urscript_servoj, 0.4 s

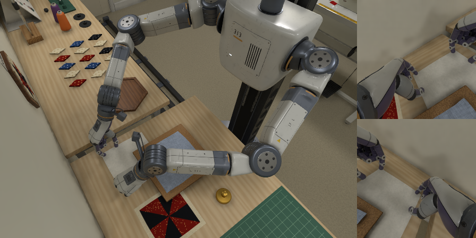R joints 74 39 -88 80 -118 48 -126, 677 -158 27, -6 25 -97, 100 2 -6, 26, tips 15 18 125, 15 75 125, 6 44 74, -10 40 66, -21 39 60. L joints 61 12 -58 64 47 -62 35, 695 0 30, -11 -23 -97, -97 22 6, 26, tips 15 -18 124, 15 -75 125, 6 -43 74, -10 -40 66, -21 -39 60. Torso joints 668. Base. Camera 776 359 859, -39 -44 -81, -75 67 0
servoj([1.2956, 0.6726, -1.5272, 1.3992, -2.0552, 0.8306, -2.2016]) # right
rq_move(186) # right
set_thumb([0.015, 0.018, 0.125]) # right
set_index([0.015, 0.075, 0.125]) # right
set_middle([0.006, 0.044, 0.074]) # right
set_ring([-0.010, 0.040, 0.066]) # right
set_little([-0.021, 0.039, 0.060]) # right
servoj([1.0588, 0.2167, -1.0174, 1.1237, 0.8272, -1.0739, 0.6167]) # left
rq_move(186) # left
set_thumb([0.015, -0.018, 0.124]) # left
set_index([0.015, -0.075, 0.125]) # left
set_middle([0.006, -0.043, 0.074]) # left
set_ring([-0.010, -0.040, 0.066]) # left
set_little([-0.021, -0.039, 0.060]) # left
set_torso([0.668])
set_base([0.000, 0.000, 0.0000])

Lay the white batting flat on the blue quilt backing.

servoj([1.2900, 0.6706, -1.5285, 1.3935, -2.0594, 0.8235, -2.2016]) # right
rq_move(187) # right
set_thumb([0.015, 0.018, 0.124]) # right
servoj([1.0527, 0.2121, -1.0187, 1.1111, 0.8248, -1.0628, 0.6109]) # left
